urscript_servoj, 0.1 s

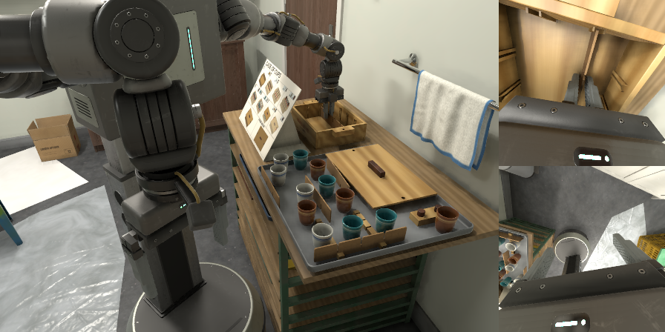R joints 112 34 -107 97 -83 17 151, 543 -275 358, 0 0 -100, 0 -100 0, 110. L joints 127 115 -147 51 -64 2 3, 61 805 47, 0 0 -100, 52 85 0, 13. Torso joints 816. Base. Camera 863 -449 718, -62 58 -53, 71 70 -7
servoj([1.9557, 0.5965, -1.8699, 1.6950, -1.4563, 0.3045, 2.6392]) # right
rq_move(0) # right
servoj([2.2230, 2.0003, -2.5619, 0.8940, -1.1108, 0.0286, 0.0526]) # left
rq_move(225) # left
set_torso([0.816])
set_base([0.000, 0.000, 0.0000])

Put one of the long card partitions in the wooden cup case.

rq_move(212) # left
set_base([0.000, 0.000, -0.0002])
